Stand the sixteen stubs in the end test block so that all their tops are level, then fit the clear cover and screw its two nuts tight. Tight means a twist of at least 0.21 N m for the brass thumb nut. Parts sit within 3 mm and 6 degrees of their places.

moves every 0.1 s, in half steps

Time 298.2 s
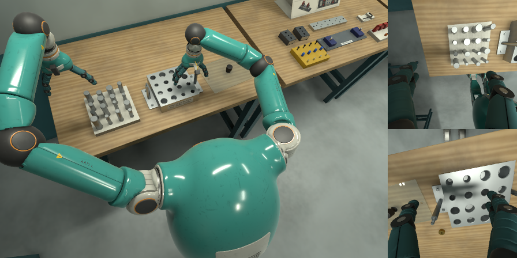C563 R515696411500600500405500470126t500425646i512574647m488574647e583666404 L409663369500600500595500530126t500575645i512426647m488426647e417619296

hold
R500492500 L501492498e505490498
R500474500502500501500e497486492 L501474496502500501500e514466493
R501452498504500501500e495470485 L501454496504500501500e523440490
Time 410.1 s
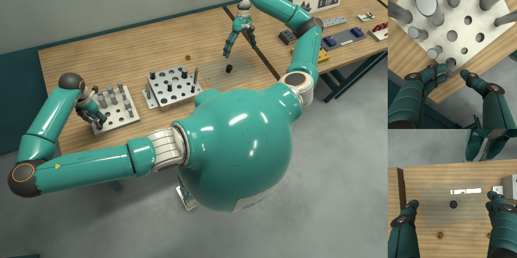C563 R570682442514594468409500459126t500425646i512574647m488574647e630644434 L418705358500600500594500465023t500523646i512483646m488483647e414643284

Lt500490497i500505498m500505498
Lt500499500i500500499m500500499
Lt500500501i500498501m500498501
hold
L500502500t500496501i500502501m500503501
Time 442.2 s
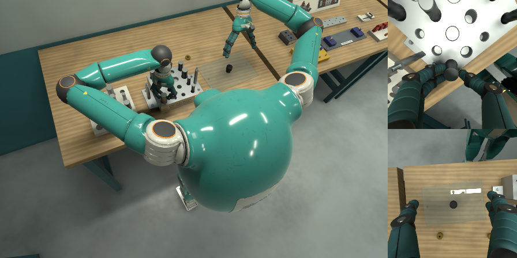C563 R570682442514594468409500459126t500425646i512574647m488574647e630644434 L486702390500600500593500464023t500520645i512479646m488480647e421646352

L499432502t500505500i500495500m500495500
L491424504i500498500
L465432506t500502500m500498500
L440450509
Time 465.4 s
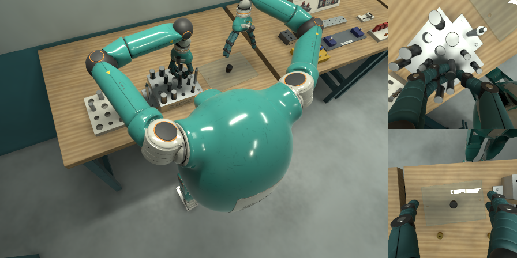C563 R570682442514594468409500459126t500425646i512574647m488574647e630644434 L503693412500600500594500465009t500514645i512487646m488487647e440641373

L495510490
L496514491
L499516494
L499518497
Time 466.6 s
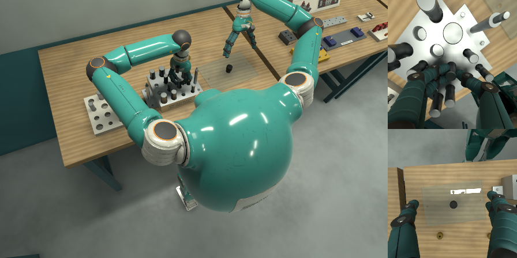C563 R570682442514594468409500459126t500425646i512574647m488574647e630644434 L503704411500600500594500465009t500513645i512487646m488487646e439647372

L498506499
L498508499t500491496i500507497m500508497
L499506497t500497499i500502499m500503499
L501504498t500501500i500499500m500499500
Lt500502500i500498500m500498500
L499498497t500503500i500497500m500497500
L499474497t500504500i500496500m500496500e500478500
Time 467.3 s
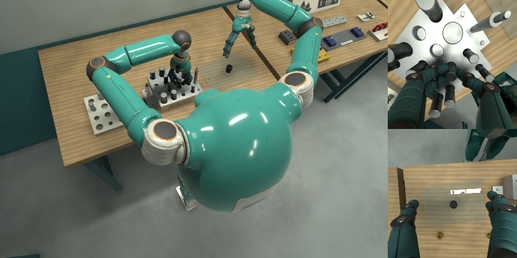C563 R570682442514594468409500459126t500425646i512574647m488574647e630644434 L503704410500600500594500465014t500516645i512485646m488485647e439647372

L500448500t500505500i500495500m500495500
L498430499
L490426494
L468436480m500499500
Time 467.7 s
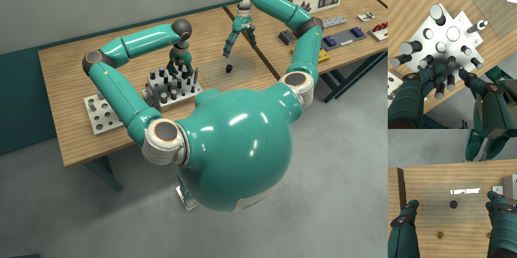C563 R570682442514594468409500459126t500425646i512574647m488574647e630644434 L502690410500600500594500465023t500521645i512480646m488480647e438639371

L447452464
L428470449
L418486439
L416502435
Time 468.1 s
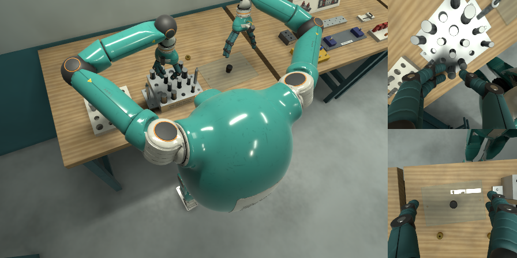C563 R570682442514594468409500459126t500425646i512574647m488574647e630644434 L490683401500600500594500465024t500521645i512480646m488480647e426635358

L417512433
L419520434
L418526439e457498392
L418528443e468494390
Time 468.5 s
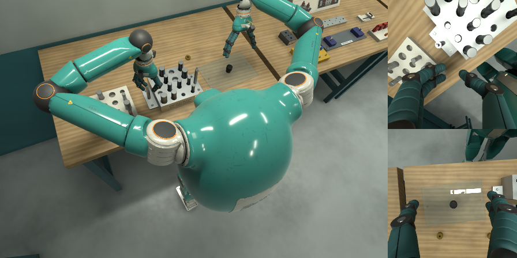C563 R570682442514594468409500459126t500425646i512574647m488574647e630644434 L471686387500600500594500465024t500521645i512480646m488480647e414635335

L421530445e478494393
L430530453
L444534462
L463536476
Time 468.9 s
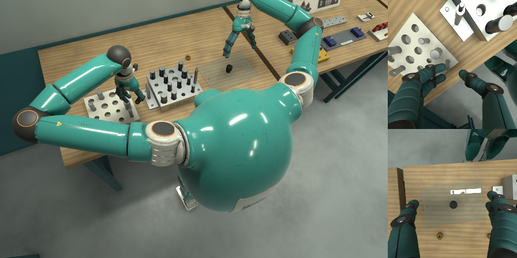C563 R570682442514594468409500459126t500425646i512574647m488574647e630644434 L454693375500600500594500465024t500521645i512480646m488480647e411634314

L481542488
L493552496
L499556497
L501546498
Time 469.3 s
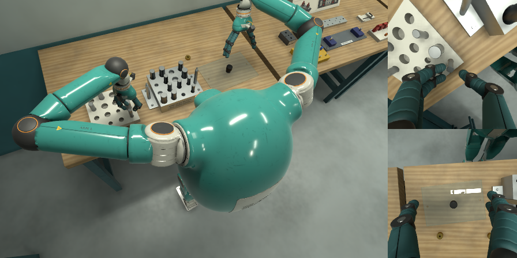C563 R570682442514594468409500459126t500425646i512574647m488574647e630644434 L451704374500600500594500465024t500521645i512480646m488480647e410638312

L501530498
L501514498
hold
L500500500
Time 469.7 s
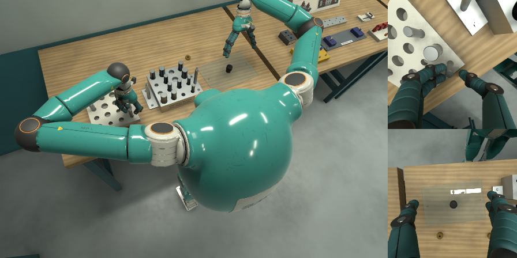C563 R570682442514594468409500459126t500425646i512574647m488574647e630644434 L451708373500600500594500465024t500521645i512480646m488480647e410640312

hold
Lt500497500i500503500m500504500
L499504502t500496500i500504500m500505500
L499508502m500505500
L497508501t500496500i500504500m500505500
L498504499t500496500i500504500m500505500
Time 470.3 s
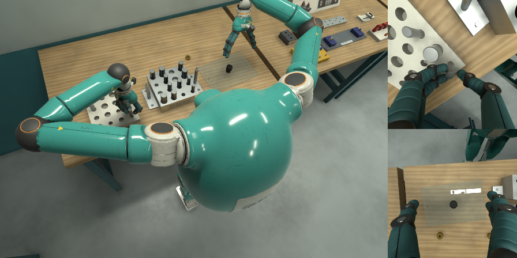C563 R570682442514594468409500459126t500425646i512574647m488574647e630644434 L451710373500600500594500465016t500517645i512483646m488485647e410641312

L500502500i500504500m500505500
Lt500496501i500504501m500505500
Lt500496501i500504501m500505500
Lt500501500i500505500m500503500
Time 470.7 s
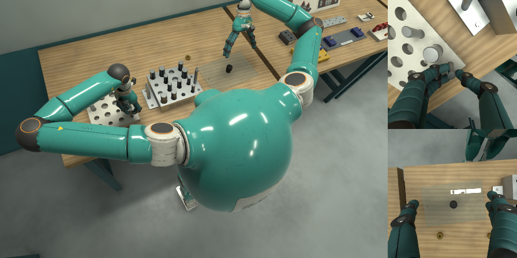C563 R570682442514594468409500459126t500425646i512574647m488574647e630644434 L451710373500600500594500465008t500513646i512487647m488489647e410641312

Lt500496498i500503498m500504498
Lt500491495i500506496m500507496
Lt500486494i500508496m500508496
hold
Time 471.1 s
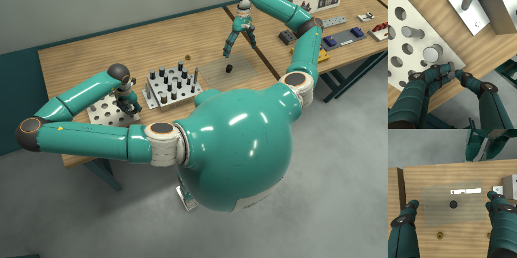C563 R570682442514594468409500459126t500425646i512574647m488574647e630644434 L451710373500600500594500465005t500512645i512489646m488492646e410641312

L498496499i500509497m500508497
L498476499
L501454498
L515434507
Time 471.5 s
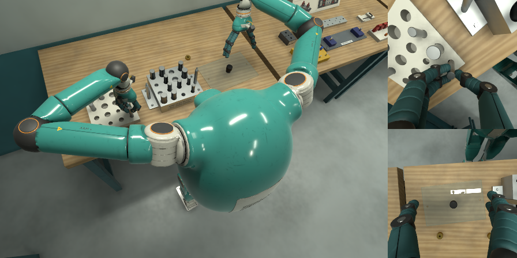C563 R570682442514594468409500459126t500425646i512574647m488574647e630644434 L451705373500600500594500465004t500512645i512489646m488491646e410638311

L530424517
L549426527e507480556
L564436534e510484577
L572448539
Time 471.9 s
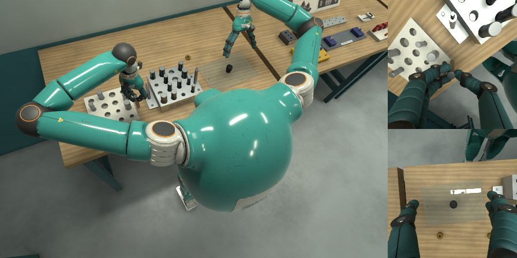C563 R570681442514594469409500459126t500425646i512574647m488574647e630644434 L461689378500600500594500465004t500511645i512489646m488492646e411634322

L576460541
L579462540
L584464539
L589472542
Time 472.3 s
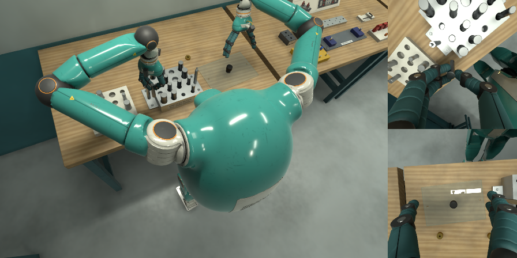C563 R570682442514594468409500459126t500425646i512574647m488574647e630644434 L478681387500600500594500465004t500511645i512489646m488492646e418633344

L591482544e556486595
L591496544e560490588
L586510543
L577532539
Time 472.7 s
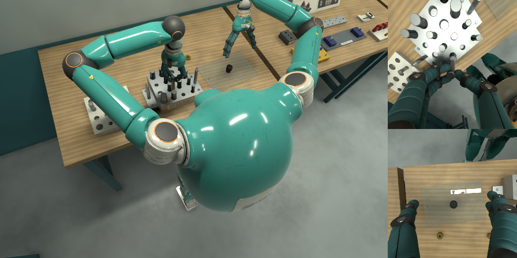C563 R570682442514594468409500459126t500425646i512574647m488574647e630644434 L498680396500600499594500465004t500511645i512489646m488492646e432632364

L564548534
L539556520
L518552509
L506540502
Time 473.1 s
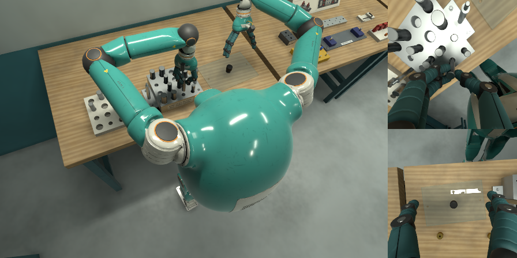C563 R570682442514594468409500459126t500425646i512574647m488574647e630644434 L508691401500600499594500465004t500511645i512489646m488492646e439638372

L503526499
hold
L500502500
hold
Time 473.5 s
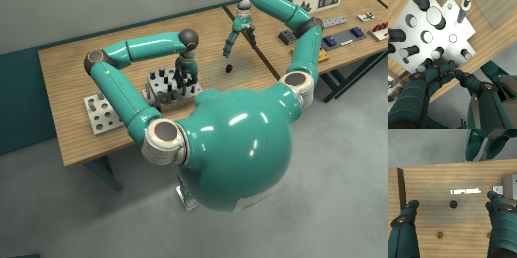C563 R570682442514594468409500459126t500425646i512574647m488574647e630644434 L508694401500600500594500465004t500511645i512489646m488492646e439640372

hold
L498500499
L498502496
L497504493i500510495
L498506492
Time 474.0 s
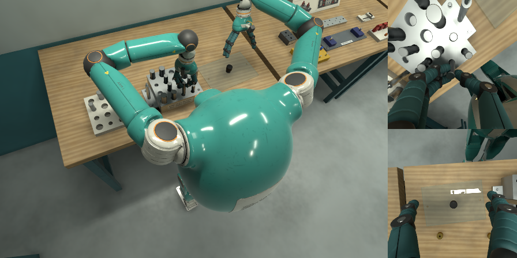C563 R570682442514594468409500459126t500425646i512574647m488574647e630644434 L508695400500600500594500465004t500511645i512489646m488492646e439641372

L499506494
L501508498
L502510501
L502512501
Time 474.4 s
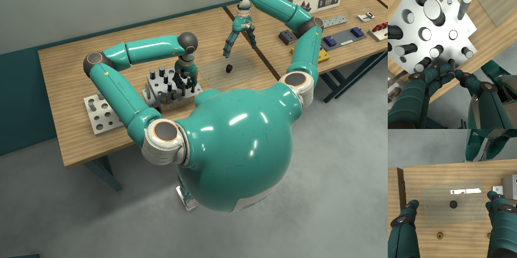C563 R570682442514594468409500459126t500425646i512574647m488574647e630644434 L508697400500600500594500465004t500511645i512489646m488492646e439642372

L500510500
L500510500
L500510500
L500512500
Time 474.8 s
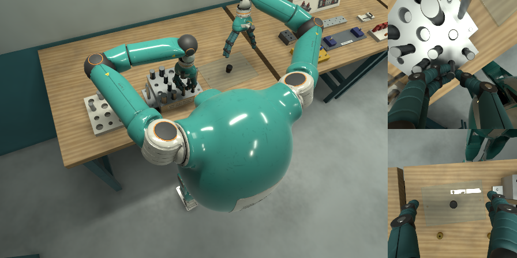C563 R570682442514594468409500459126t500425646i512574647m488574647e630644434 L508699400500600500594500465004t500511645i512489646m488492646e439643372

L501512498
L501510498
L500510500
L500512500
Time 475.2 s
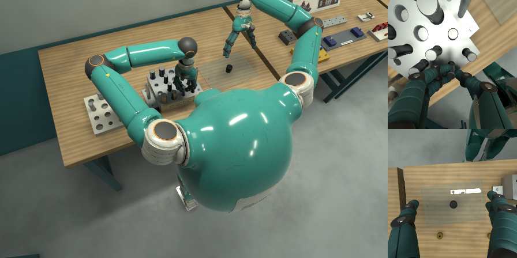C563 R570682442514594468409500459126t500425646i512574647m488574647e630644434 L508702400500600500594500465004t500511645i512489646m488492646e439645372

L502512501
hold
L500502500
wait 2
Lt500492497i500507498m500505498
L499500502t500497499i500502499m500502499
